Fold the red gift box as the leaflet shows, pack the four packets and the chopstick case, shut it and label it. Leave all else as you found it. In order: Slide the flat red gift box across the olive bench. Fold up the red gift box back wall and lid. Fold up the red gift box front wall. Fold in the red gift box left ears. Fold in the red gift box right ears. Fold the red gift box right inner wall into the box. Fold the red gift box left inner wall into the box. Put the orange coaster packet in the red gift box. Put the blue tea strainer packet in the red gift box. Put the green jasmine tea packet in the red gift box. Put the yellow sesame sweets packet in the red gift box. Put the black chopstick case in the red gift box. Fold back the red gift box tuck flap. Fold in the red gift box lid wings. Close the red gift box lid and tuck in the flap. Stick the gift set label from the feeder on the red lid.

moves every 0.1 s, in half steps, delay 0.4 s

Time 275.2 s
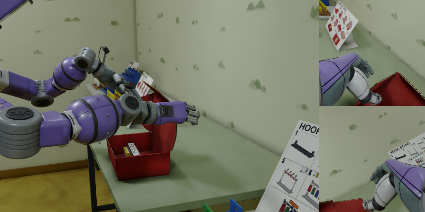C512 R516570534529545584595483476054t514512624i521582625m503581625r487582621e423555449 L471567618566565462475471407054t515488625i521419626m504419625r487418622e376568642

Re491548527
Re490550530
Re495536523
hold
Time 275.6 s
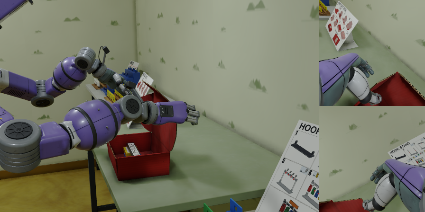C512 R516570534529545584596483476054t514512624i521582625m503581625r487582621e421567453 L471567618566565462475471407054t515488625i521419626m504419625r487418622e376568642

hold
hold
hold
R494504513 L515512499501498498500
